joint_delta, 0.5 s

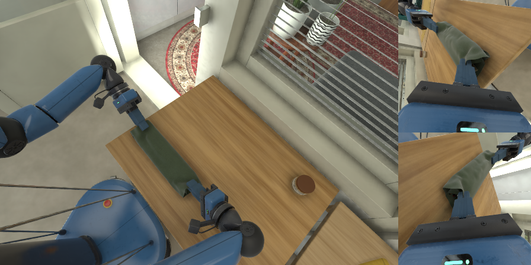R joints 18 -2 91 56 -104 6, 402 -131 44, 0 84 -54, 29 51 81, 2. L joints 18 -3 92 56 -105 7, 400 133 45, 0 -84 -54, -30 52 -80, 2. Torso joints 688. Base. Camera 293 -200 679, 35 27 -90, 76 -65 9

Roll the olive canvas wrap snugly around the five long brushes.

R493503499499507480516 L495504500502503478514
